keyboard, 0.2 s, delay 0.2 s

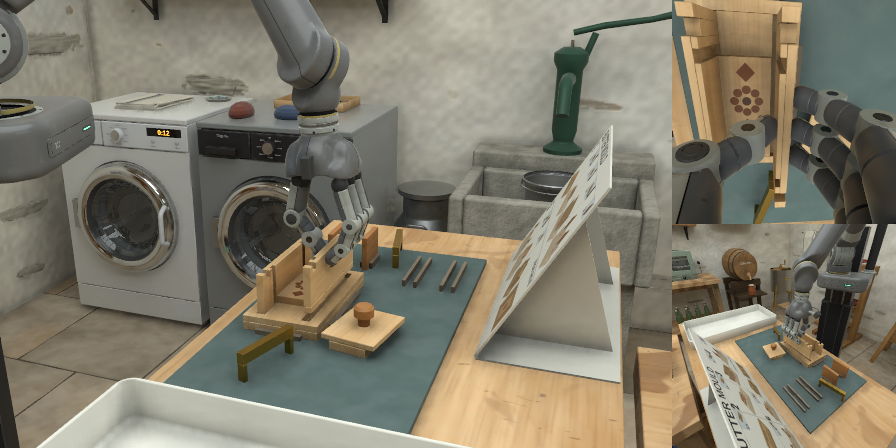R -12 383 1027, 8 100 -2, 94 -8 -34, 6, tips 0 -16 176, 30 13 178, 0 13 178, -30 14 178. Base. Camera 502, 0 32 95, 100 1 0

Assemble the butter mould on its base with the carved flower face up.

> w1 x6
